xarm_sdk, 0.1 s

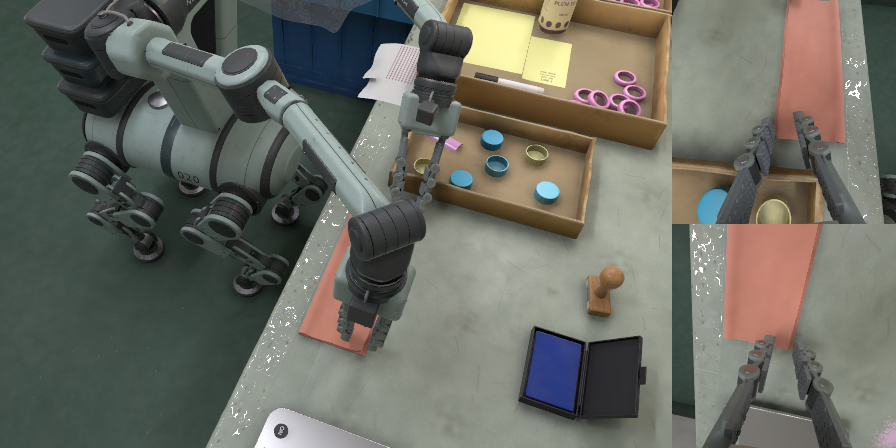R 637 -544 792, -7 0 -100, 100 0 -7, 26. L 633 -295 790, 4 -60 -80, -95 -26 15, 26. Camera 724 -877 1500, -21 56 -80, 94 35 0
right.set_servo_cartesian([637.4, -543.6, 791.5, -176.2, 0.1, 89.9])
right.set_gripper_position(188)
left.set_servo_cartesian([632.5, -294.6, 789.6, 169.5, -35.6, -68.7])
left.set_gripper_position(193)

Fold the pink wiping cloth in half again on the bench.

right.set_servo_cartesian([634.1, -533.9, 810.5, -176.2, 0.1, 83.4])
right.set_gripper_position(481)
left.set_servo_cartesian([626.8, -290.1, 810.6, 170.1, -36.1, -69.6])
